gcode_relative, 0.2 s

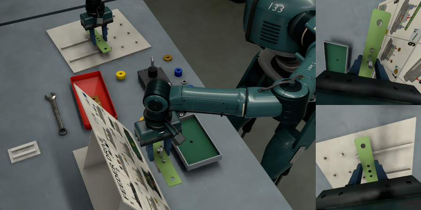R 486 -474 46, 0 1 -100, 100 4 0, 35. L 579 222 157, 0 -1 -100, 100 -8 0, 36. Base. Camera 933 973 1128, -31 -65 -69, -90 44 -2

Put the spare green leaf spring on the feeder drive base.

T1 G91 G1 X-0.5 Y2.0 Z43.3 A0.0 B0.0 C0.0 S0.0
T2 G91 G1 X0.0 Y0.0 Z0.0 A0.0 B0.0 C0.0 S25.9
